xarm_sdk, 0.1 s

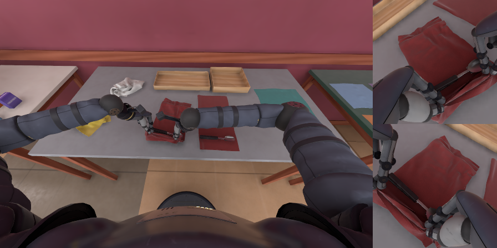R 431 50 50, -26 25 -93, 96 2 -26, 0, tips 15 39 125, 24 49 125, 6 51 125, -10 43 56, -22 42 51. L 454 178 69, -32 -16 -93, -91 32 26, 0, tips 15 -39 126, 24 -49 125, 7 -51 126, -10 -41 60, -21 -40 54. Base. Head 0 54. Camera 123 0 584, 58 0 -81, 0 -100 0
right.set_servo_cartesian([430.9, 49.9, 49.7, -164.2, -14.3, 87.1])
right.set_gripper_position(0)
right.move_thumb(14.7, 38.6, 125.4)
right.move_index(23.6, 49.1, 125.4)
right.move_middle(5.7, 51.1, 125.3)
right.move_ring(-9.7, 43.2, 55.7)
right.move_little(-21.9, 42.0, 50.9)
left.set_servo_cartesian([453.7, 178.4, 69.0, 164.5, -14.5, -105.4])
left.set_gripper_position(0)
left.move_thumb(15.2, -38.6, 125.6)
left.move_index(24.4, -48.9, 125.3)
left.move_middle(6.7, -50.8, 125.9)
left.move_ring(-9.9, -41.1, 60.2)
left.move_little(-21.4, -40.3, 54.3)
base.move(0.0, 0.0, 0.0)
head.move(0.0, 54.4)

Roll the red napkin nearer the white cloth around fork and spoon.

right.set_servo_cartesian([441.3, 48.2, 52.9, -161.1, -14.6, 86.3])
right.move_thumb(16.5, 52.8, 120.2)
right.move_index(22.0, 43.9, 123.5)
right.move_middle(5.4, 45.7, 122.6)
right.move_ring(-9.8, 43.4, 55.6)
right.move_little(-21.6, 42.0, 50.9)
left.set_servo_cartesian([468.8, 177.8, 73.2, 160.2, -14.5, -104.8])
left.move_thumb(15.1, -48.3, 122.7)
left.move_index(23.3, -45.7, 124.6)
left.move_middle(6.3, -47.0, 124.1)
left.move_ring(-10.0, -41.0, 60.2)
left.move_little(-21.1, -40.3, 54.3)
